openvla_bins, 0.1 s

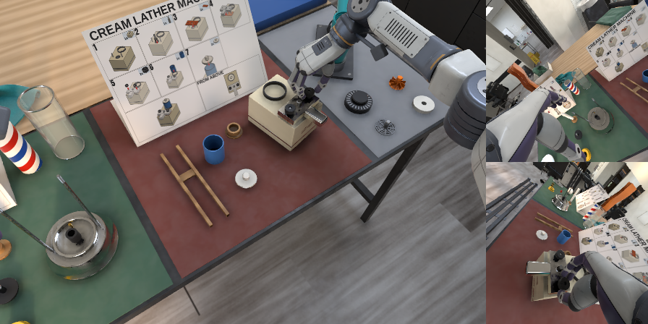R 162 -174 893, 0 54 84, -97 21 -14, 25, tips 15 27 124, 24 67 125, 6 67 125, -10 40 66, -21 39 60. L -310 38 433, 0 54 84, 54 71 -46, 96, tips 15 12 123, 21 -106 124, 4 -106 125, -13 -107 122, -28 -104 102. Camera 794, 0 -54 -84

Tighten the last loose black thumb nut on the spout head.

128 128 128 128 128 128 45 128 128 128 128 128 128 128 128 128 128 128 128 128 128 128 128 128 128 128 128 128 255 128 128 128 128 128 128 128 128 128 128 128 128 128 128 128
